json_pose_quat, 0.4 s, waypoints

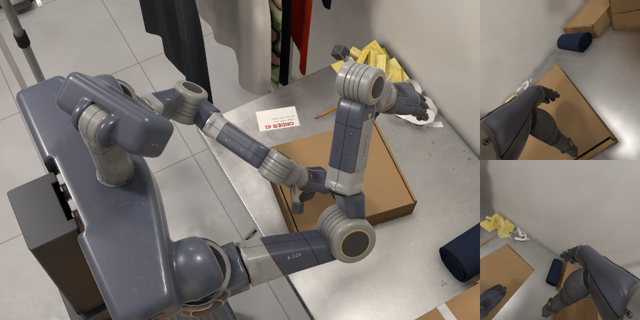R 586 -95 1313, 0 0 -100, 100 0 0, 96, tips 15 -12 123, 21 106 124, 4 106 125, -13 107 122, -28 104 102. L 502 -16 886, 1 0 -100, -97 26 -1, 96, tips 15 12 123, 21 -106 124, 4 -106 125, -13 -107 122, -28 -104 102. Camera -24 -632 2413, 23 46 -86, 88 -47 -2
{"right": {"position": [0.586, -0.095, 1.313], "rotation": [0.001, -0.707, -0.707, 0.001], "gripper": 0.096, "thumb": [0.015, -0.012, 0.123], "index": [0.021, 0.106, 0.124], "middle": [0.004, 0.106, 0.125], "ring": [-0.013, 0.107, 0.122], "little": [-0.028, 0.104, 0.102]}, "left": {"position": [0.502, -0.016, 0.886], "rotation": [0.005, -0.609, 0.793, -0.001], "gripper": 0.096, "thumb": [0.015, 0.012, 0.123], "index": [0.021, -0.106, 0.124], "middle": [0.004, -0.106, 0.125], "ring": [-0.013, -0.107, 0.122], "little": [-0.028, -0.104, 0.102]}}

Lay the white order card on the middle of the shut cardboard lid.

{"right": {"position": [0.585, -0.094, 1.313], "rotation": [0.000, -0.707, -0.707, 0.001]}, "left": {"position": [0.508, 0.011, 0.903], "rotation": [0.001, -0.612, 0.791, 0.003]}}
